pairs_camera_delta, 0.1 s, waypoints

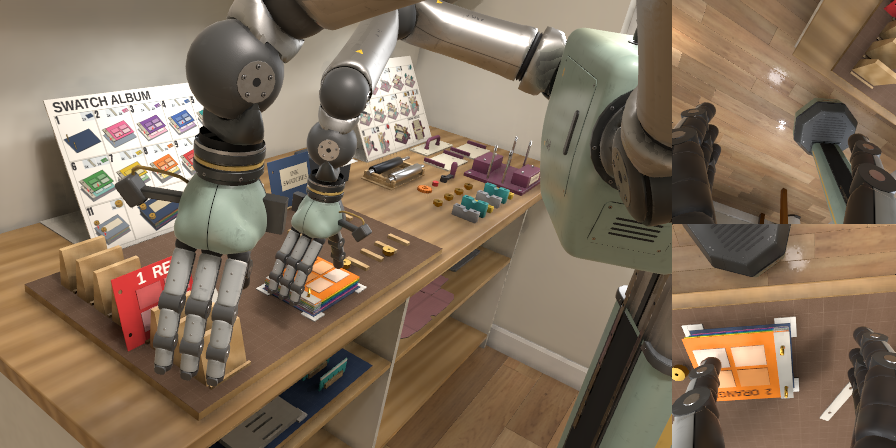R -39 85 1023, -14 89 43, -59 28 -76, 126, tips 0 -75 145, 23 75 146, 0 74 147, -23 75 147. L -113 86 581, -14 89 43, 16 -41 90, 126, tips 0 76 145, 23 -74 147, 0 -74 147, -23 -74 147. Base. Camera 610, 14 -89 -43

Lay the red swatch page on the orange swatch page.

R: position x=-19 y=-7 z=-3 rotation rx=-4.4 ry=-9.8 rz=-0.6 grip=-13 thumb thumb_x=+0 thumb_y=+10 thumb_z=+0 index index_x=+0 index_y=-11 index_z=+0 middle middle_x=+0 middle_y=-10 middle_z=+0 ring ring_x=+0 ring_y=-11 ring_z=+0 | L: position x=+0 y=+0 z=+0 rotation rx=+0.0 ry=+0.0 rz=+0.1 | base forward=+1 left=+0 turn_left=+0.0
